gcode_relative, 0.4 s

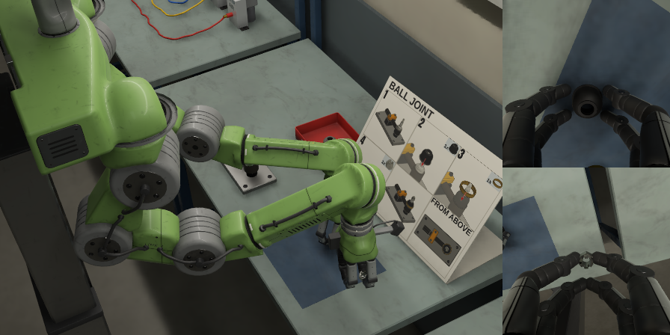R 416 -321 159, 0 0 -100, -26 -97 0, 11, tips 19 -13 146, 18 14 146, -18 5 145, -18 -5 145. L 511 -104 17, 0 0 -100, -90 -43 0, 38, tips 18 27 147, 18 -26 147, -18 -27 147, -18 27 147. Base. Camera -70 -1061 1260, 27 69 -67, 90 -43 -8

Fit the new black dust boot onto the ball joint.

T1 G91 G1 X0.0 Y0.0 Z0.0 A0.0 B0.0 C0.0 S0.0
T2 G91 G1 X-0.3 Y-0.7 Z-0.9 A0.0 B0.0 C0.0 S26.6
T2 M100 (thumb) 0.0 -2.8 -0.2
T2 M100 (index) 0.0 1.7 -0.1
T2 M100 (middle) 0.0 2.7 -0.1
T2 M100 (ring) 0.0 -2.3 -0.1
